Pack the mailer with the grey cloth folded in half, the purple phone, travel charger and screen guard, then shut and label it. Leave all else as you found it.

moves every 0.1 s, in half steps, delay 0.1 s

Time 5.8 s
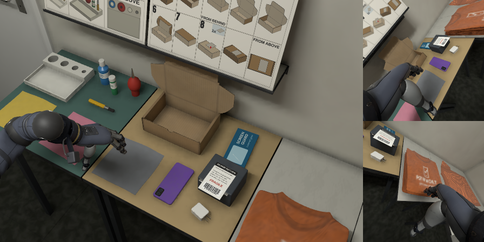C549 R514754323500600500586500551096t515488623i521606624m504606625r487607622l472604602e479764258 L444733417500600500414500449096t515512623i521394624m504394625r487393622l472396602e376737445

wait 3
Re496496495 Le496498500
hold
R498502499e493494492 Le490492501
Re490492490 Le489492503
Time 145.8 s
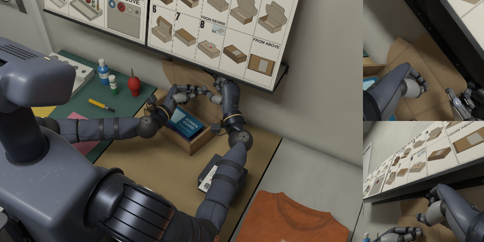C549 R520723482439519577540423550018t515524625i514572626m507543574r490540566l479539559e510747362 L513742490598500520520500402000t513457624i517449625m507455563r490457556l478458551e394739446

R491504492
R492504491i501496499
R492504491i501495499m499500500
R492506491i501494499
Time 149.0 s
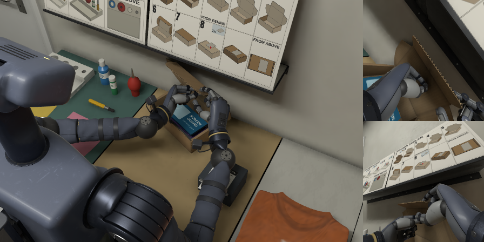C549 R513730472448519583547425547017t515524625i515569625m506543574r490540566l479539559e501753349 L513742490598500519519500402000t512458624i518451624m507455563r490457556l478458551e394739446

R496512491500506500500
R493518484499508502500
R492520486496506502500i501490498
R493518492494504506500
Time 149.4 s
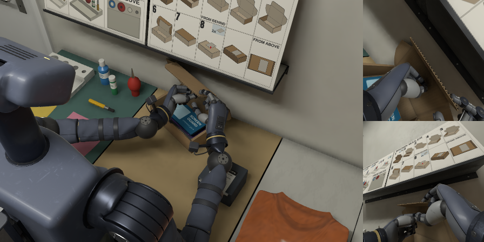C549 R512732471451519585549426545017t515524625i515569625m506543574r490540566l479539559e498754347 L513742490598500519519500402000t512458624i518451624m507455563r490457556l478458551e394739446

R494518494495502509500
R496518495496500507500
R498520496496502507500
R498520496493502508500i501491498 L502498504
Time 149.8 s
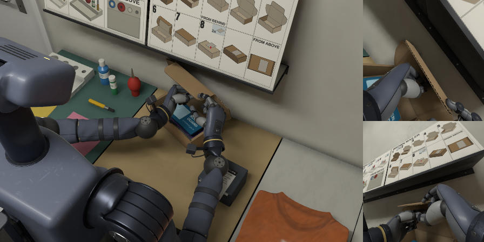C549 R511735470451519585554430546016t515524625i515568625m506543574r490540566l479539559e497754345 L513742490598500519519500402000t512458624i518451624m507455563r490457556l478458551e394739446

R499518497493502508500 L496502500
R501518498496502507500 L489508496
R502518501496502507500 L480518495
R505516503494502506500i500497500 L471524495502502501500
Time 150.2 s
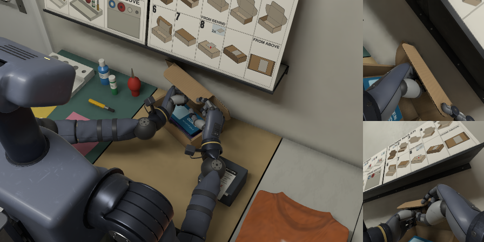C549 R510738469451519585558434548014t515524625i516564624m506543574r490540566l479539559e496754343 L511743489598500519519500402000t512457624i517450625m507455563r490457556l478458551e392739446

R505516503494502506500 L464522502511510504500
R507516504494502506500i499500500 L459518515521518508500
R507516504493502508500i499501500 L456514523527522509500
R507516504495502509500i499501500 L455514525527522509500
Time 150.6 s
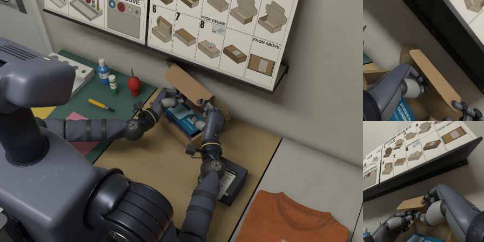C549 R511740470451519585561438549014t515524625i516564625m506543574r490540566l479539559e496754343 L503748490599502510510512401000t512457624i517450625m507455563r490457556l478458551e383739447

R509516505496502507500i499501500 L456514521526522511500
R508516507494504506500i498502500 L456512521526522511500
R508514507494504506500 L457512522527522509500
R509512505494502506500 L457514522527522509500
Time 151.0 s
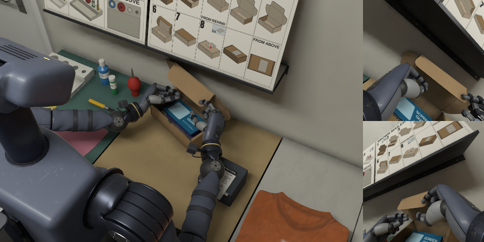C549 R512742471452519585565443550016t515524625i515568625m506543574r490540566l479539559e497754343 L493751495599510495492532406000t512457624i517450625m507455563r490457556l478458551e373733454

R510512506494502506500i499501500 L457512522527522509500
R510512506497502505500 L461510519525522510500
R507510504498500503500 L476506509515514506500
R503506502 L492502502
